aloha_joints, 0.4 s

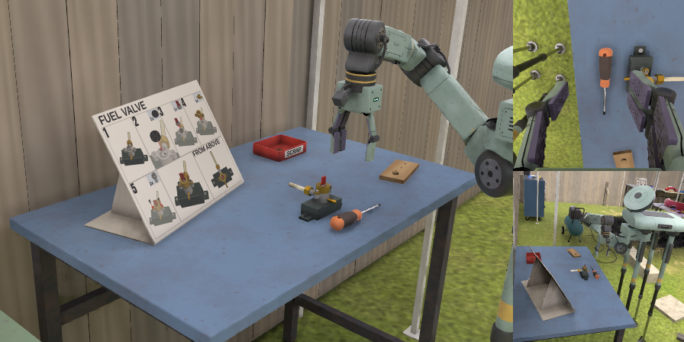R joints 17 119 -60 113 -51 103 11, 449 277 197, 0 0 -100, 99 12 0, 71. Torso joints 585. Base. Camera -384 1311 631, 70 -63 -35, -66 -75 3
[0.299, 2.068, -1.046, 1.965, -0.896, 1.792, 0.194, 0.59, 0.585, 0.000, 0.000, 0.000]

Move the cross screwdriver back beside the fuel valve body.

[0.210, 2.066, -0.989, 1.900, -0.885, 1.876, 0.265, 0.71, 0.585, 0.000, 0.000, 0.000]
